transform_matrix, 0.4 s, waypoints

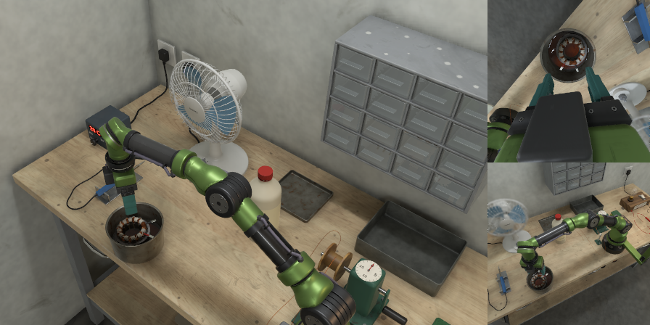R 572 33 182, 0 0 -100, 84 -54 0, 65. Camera -220 554 1164, 46 -57 -69, -77 -63 1
matrix: 0.539 0.842 0.003 0.572 0.842 -0.539 0.003 0.033 0.004 0.000 -1.000 0.182; gripper: 0.065

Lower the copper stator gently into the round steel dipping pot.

matrix: 0.539 0.842 0.001 0.572 0.842 -0.539 0.001 0.032 0.001 0.001 -1.000 0.186; gripper: 0.094
